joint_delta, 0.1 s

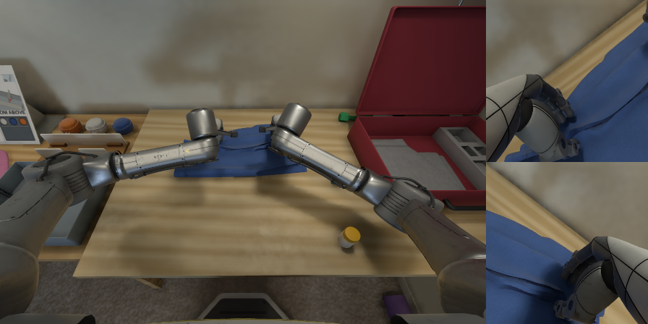R joints 42 31 -49 99 17 -78 60, 707 -127 841, 7 0 -100, 100 0 7, 34, tips 14 26 134, 25 76 135, 7 76 135, -11 76 131. L joints 52 37 -67 104 22 -77 78, 684 95 842, 6 0 -100, -100 0 -6, 34, tips 14 -25 134, 25 -76 135, 7 -76 136, -11 -76 131. Torso joints 711. Base. Head 0 50. Camera 133 0 1404, 63 0 -77, 0 -100 0

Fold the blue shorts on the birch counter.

R507503507513509483497500t500500500i500500500r501500499 L507504507511511488496499t500500500i500500500m500500500r500500500 B500500500
